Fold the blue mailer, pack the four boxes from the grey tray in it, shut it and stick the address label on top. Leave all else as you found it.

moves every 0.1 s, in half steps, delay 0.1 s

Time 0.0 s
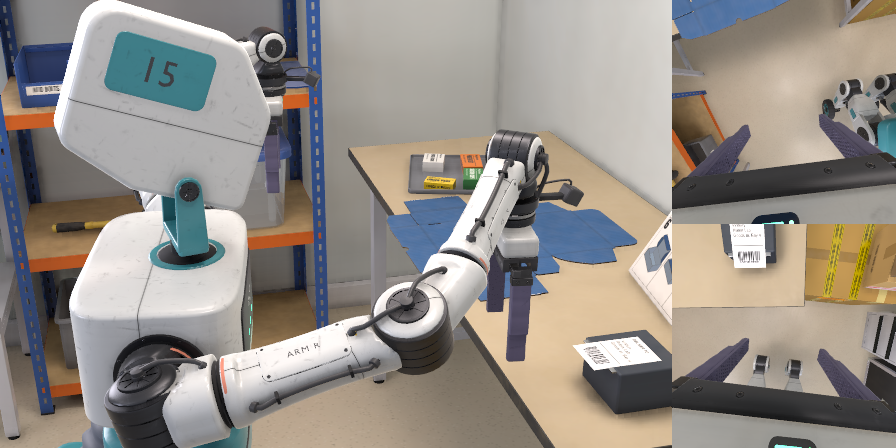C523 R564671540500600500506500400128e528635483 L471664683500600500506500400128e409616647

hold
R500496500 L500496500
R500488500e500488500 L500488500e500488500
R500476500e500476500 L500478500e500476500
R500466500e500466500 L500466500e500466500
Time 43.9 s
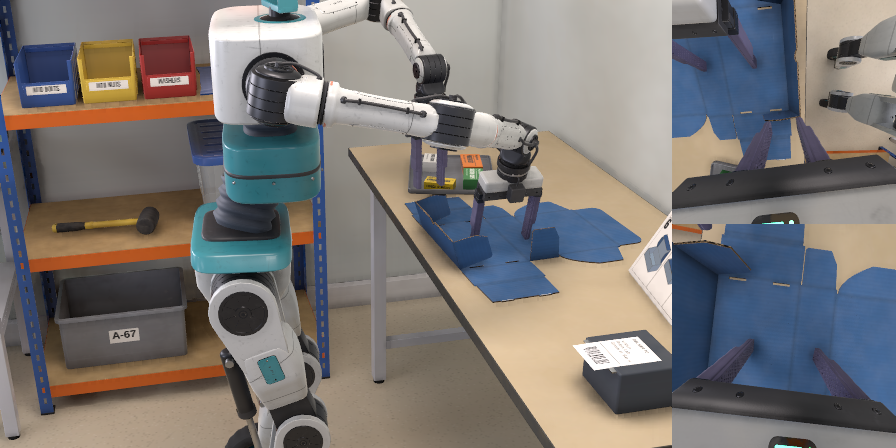C523 R592716721494597525597500524110e554626647 L556692747500600500410500456027e526599811

L550508560500430500485e486502519
L553510559500432500500e489500513
L555514557503432499496
L558526556504432499500
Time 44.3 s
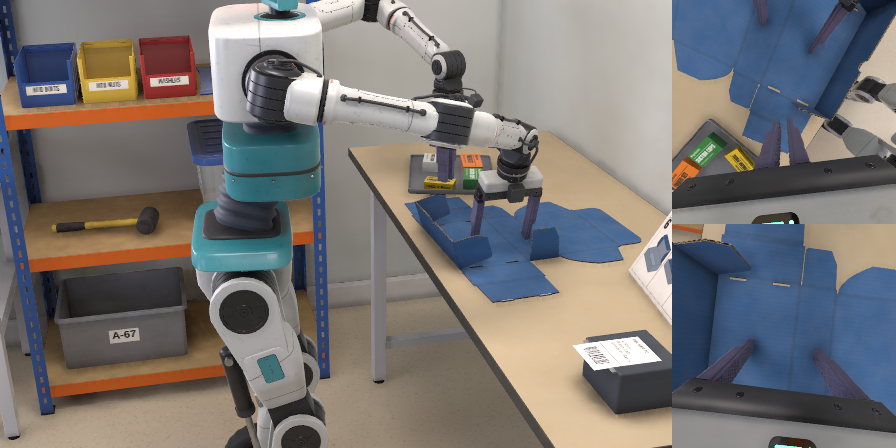C523 R592716721494597525597500524110e554625647 L567694760500600500445500416006e524600814

L562534551507432498500
L565536548509432499500
L567538546511432499494e527520467
L566544544509436497500e529520463
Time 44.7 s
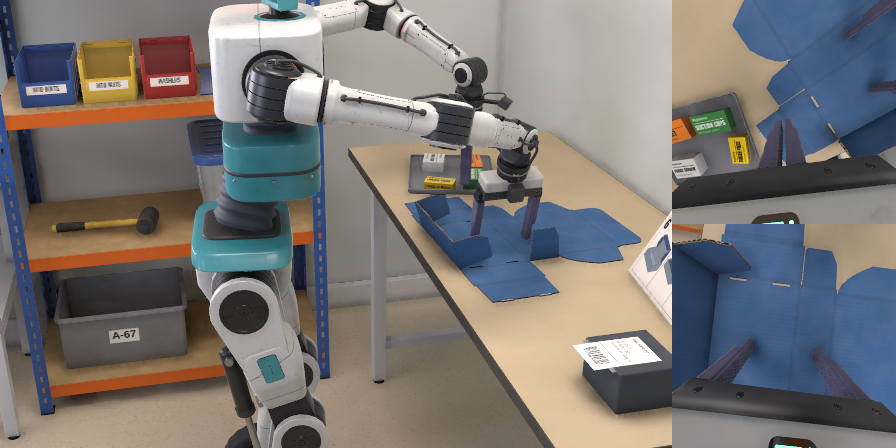C523 R592716721494597525597500524110e554625647 L581702770499600506495506400000e528605810

L559552540509444497500
L536556524507464498500
L515550505503486499500
L505530497
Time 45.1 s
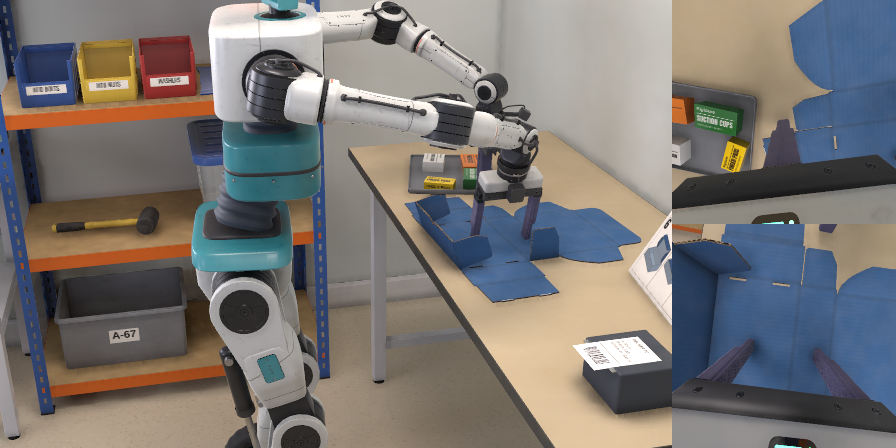C523 R592716721494597525597500524110e554625647 L588711776497599510523510403000e532611804

L503512499
hold
hold
hold
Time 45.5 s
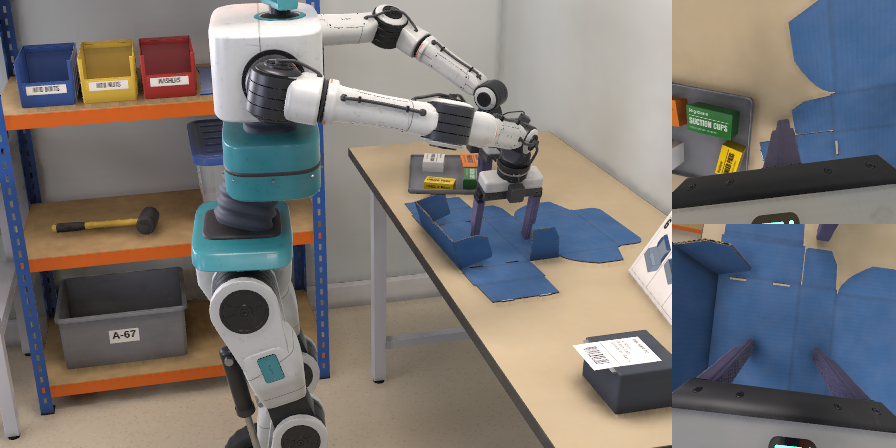C523 R592716721494597525597500523110e554625647 L589714776498599510523510403000e533613803

hold
hold
L504504501
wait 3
L503516499500496500500
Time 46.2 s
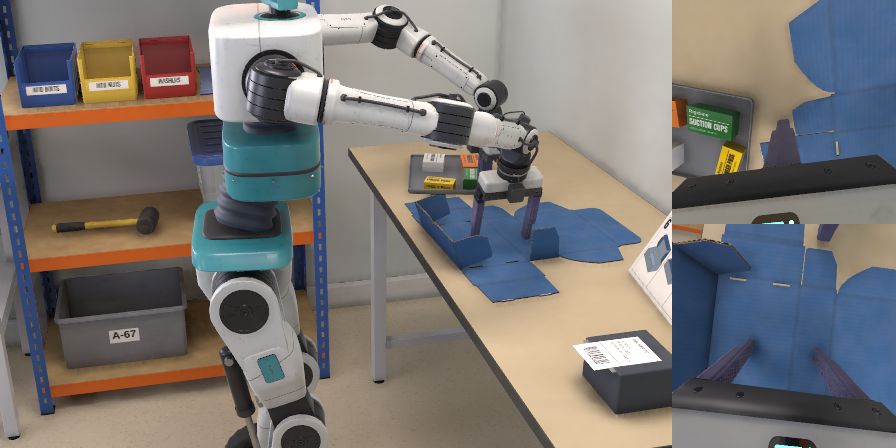C523 R592716721494597525597500523110e554625647 L589714776498599510523510403000e533613803

L504528495500492500500
L506522489
L507508483
L507506483
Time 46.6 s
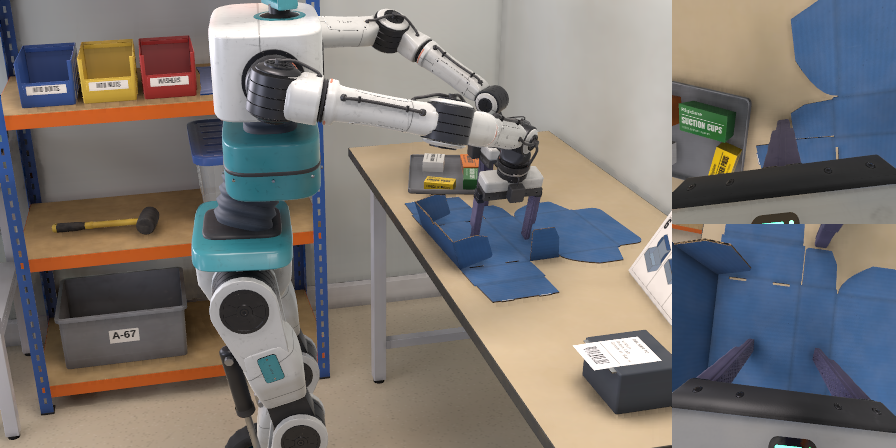C523 R592716721494597525597500523110e554625647 L589717775498599510527511404000e533615801

L506502489
L505492491
L505478491496500499500
L505468491490500497500
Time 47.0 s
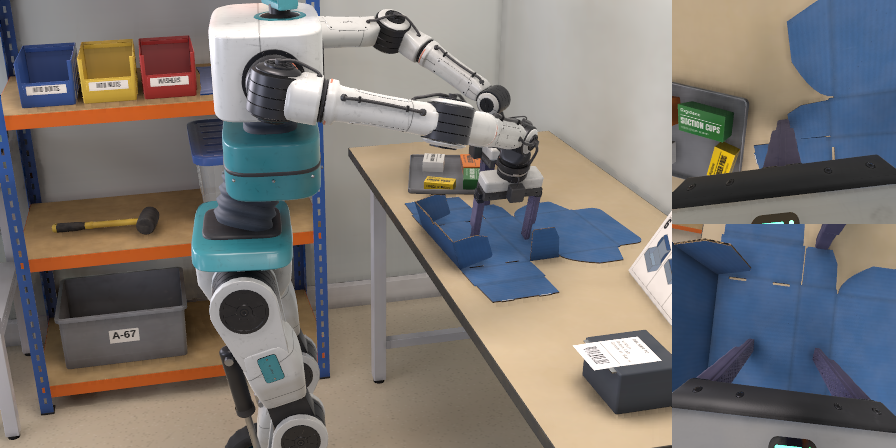C523 R592716721494597525597500523110e554625647 L590716774497599511527511404000e534615800

L504468487484500497500e485476527
L505470485480500496500
L506472481480500496500
L505476477482500496500
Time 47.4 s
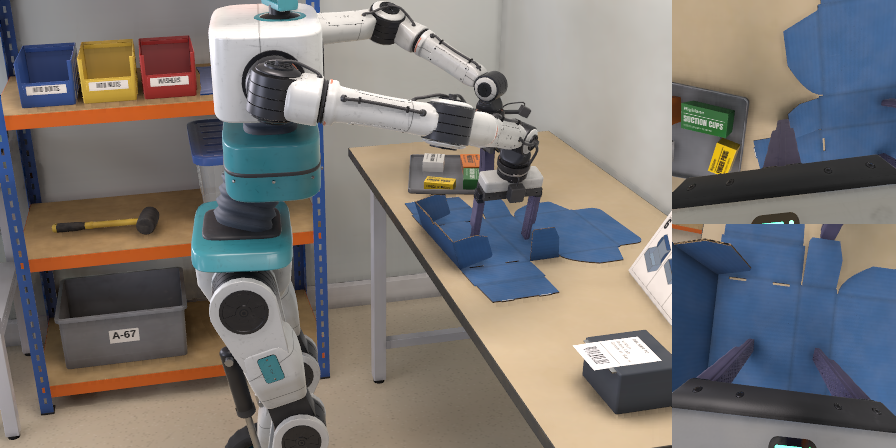C523 R592716721494597525597500523110e554626647 L590708771501600498527498404000e530611806

L507478473483500495500
L510478461477500495500
L511480451471500493500
L514488443471500493500
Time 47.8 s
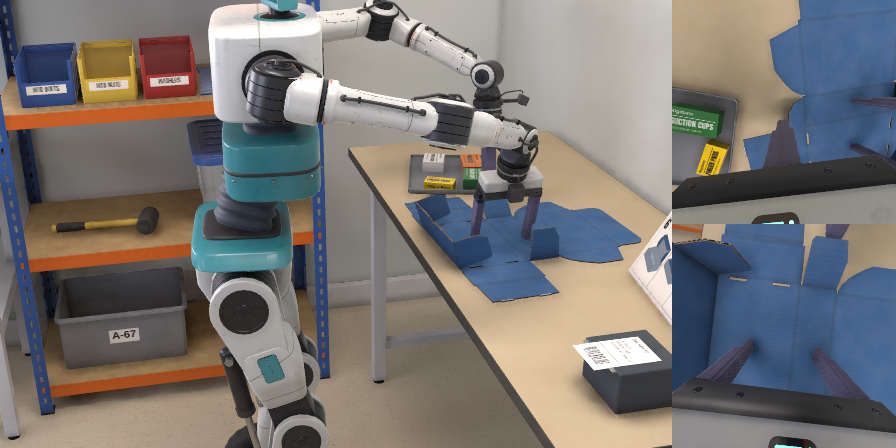C523 R592716721494597525597500523110e554626647 L592702764505598482527481406000e527611811

L517492445475500494500
L520500443482500492500
L519510445490500491500
L514526454497500489500e511508485
